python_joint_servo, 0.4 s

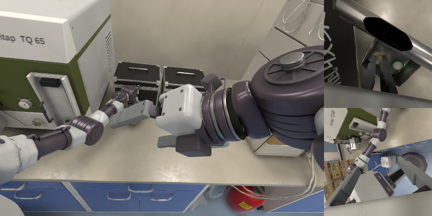R joints 128 37 -84 111 -45 53 161, 363 11 531, -24 67 -70, 61 -46 -64, 104. L joints 48 15 15 43 -3 -81 -75, 672 420 11, 19 4 -98, -82 -54 -18, 12. Torso joints 811. Camera 242 -113 767, 58 43 -69, 69 -72 12
right.servo_j([2.226, 0.653, -1.473, 1.935, -0.785, 0.921, 2.816])
right.gripper.move(0.104)
left.servo_j([0.838, 0.260, 0.258, 0.743, -0.058, -1.416, -1.308])
left.gripper.move(0.012)
torso.move(0.811)

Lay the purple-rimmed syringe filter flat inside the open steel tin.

right.servo_j([2.226, 0.654, -1.472, 1.936, -0.785, 0.921, 2.817])
left.servo_j([0.831, 0.252, 0.264, 0.882, -0.067, -1.546, -1.298])
